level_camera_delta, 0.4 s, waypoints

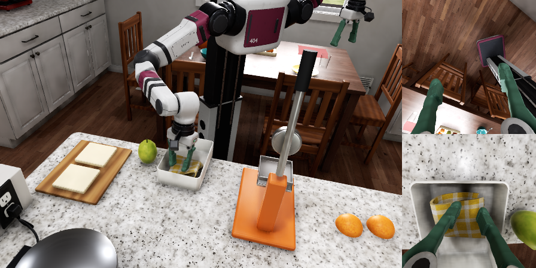R -32 641 726, -7 99 -12, -87 0 49, 30. L 591 361 1186, 0 100 0, -85 0 -53, 100. Camera 694, 3 58 81, 100 -6 0

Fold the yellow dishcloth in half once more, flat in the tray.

R481489486493521504500 L500500500
